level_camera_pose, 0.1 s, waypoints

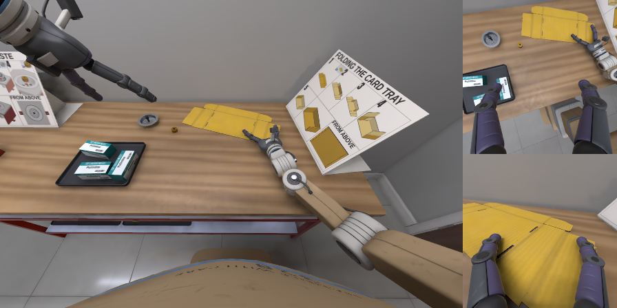R 134 499 535, -20 19 96, 98 0 21, 126, tips 0 -75 146, 0 72 147. L -243 198 317, 22 90 38, 96 -14 -23, 126, tips 0 75 146, 0 -74 147. Base. Head 0 52. Camera 509, 0 79 62, 100 0 0
R533625384480519596598500521126t500500500i500500500 L439549329522590538596486477126t500500500i500500500 B500500500 E500500

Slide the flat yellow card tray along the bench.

R538626377480520596598500521126t500501500i500501499 L439549329522590538596487477126 E500499
